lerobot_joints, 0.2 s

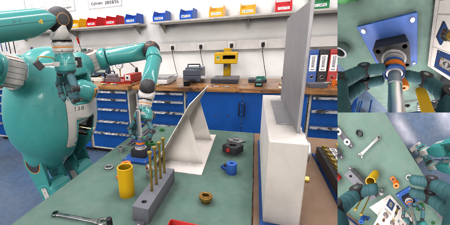R joints 90 90 -55 126 115 -99 -87, 322 -279 306, -1 0 -100, -84 54 0, 47, tips 0 -33 130, 12 31 131, -12 31 131. L joints 101 44 -106 105 -75 38 55, 400 3 76, -5 -38 -92, 97 -26 5, 30, tips 0 26 130, 12 -20 129, -12 -22 131. Torso joints 484. Base. Camera 843 -850 457, -33 91 -26, 94 33 -4
{"right_j1.pos": 89.6, "right_j2.pos": 90.4, "right_j3.pos": -54.8, "right_j4.pos": 126.5, "right_j5.pos": 114.8, "right_j6.pos": -98.8, "right_j7.pos": -87.0, "right_grip.pos": 37, "right_thumb_x.pos": 0.0, "right_thumb_y.pos": -32.9, "right_thumb_z.pos": 129.5, "right_index_x.pos": 11.5, "right_index_y.pos": 31.3, "right_index_z.pos": 131.0, "right_middle_x.pos": -11.5, "right_middle_y.pos": 31.3, "right_middle_z.pos": 130.7, "left_j1.pos": 101.5, "left_j2.pos": 44.4, "left_j3.pos": -105.7, "left_j4.pos": 105.3, "left_j5.pos": -75.3, "left_j6.pos": 38.2, "left_j7.pos": 55.4, "left_grip.pos": 24, "left_thumb_x.pos": 0.0, "left_thumb_y.pos": 26.2, "left_thumb_z.pos": 130.1, "left_index_x.pos": 11.5, "left_index_y.pos": -20.0, "left_index_z.pos": 129.2, "left_middle_x.pos": -11.5, "left_middle_y.pos": -22.0, "left_middle_z.pos": 131.0, "t1.pos": 483.8, "forward.pos": 0.0, "left.pos": 0.0, "turn_left.pos": 0.0}

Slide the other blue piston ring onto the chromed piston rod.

{"right_j1.pos": 89.6, "right_j2.pos": 90.4, "right_j3.pos": -54.7, "right_j4.pos": 126.4, "right_j5.pos": 114.8, "right_j6.pos": -98.9, "right_j7.pos": -87.0, "right_grip.pos": 37, "right_thumb_x.pos": 0.0, "right_thumb_y.pos": -32.0, "right_thumb_z.pos": 129.5, "right_index_x.pos": 11.5, "right_index_y.pos": 30.7, "right_index_z.pos": 131.3, "right_middle_x.pos": -11.5, "right_middle_y.pos": 31.0, "right_middle_z.pos": 130.8, "left_j1.pos": 101.5, "left_j2.pos": 44.3, "left_j3.pos": -105.7, "left_j4.pos": 105.3, "left_j5.pos": -75.4, "left_j6.pos": 38.1, "left_j7.pos": 55.5, "left_grip.pos": 12, "left_thumb_x.pos": 0.0, "left_thumb_y.pos": 19.1, "left_thumb_z.pos": 126.9, "left_index_x.pos": 11.5, "left_index_y.pos": -16.8, "left_index_z.pos": 129.3, "left_middle_x.pos": -11.5, "left_middle_y.pos": -16.3, "left_middle_z.pos": 128.9, "t1.pos": 483.6, "forward.pos": 0.2, "left.pos": -0.1, "turn_left.pos": 0.0}
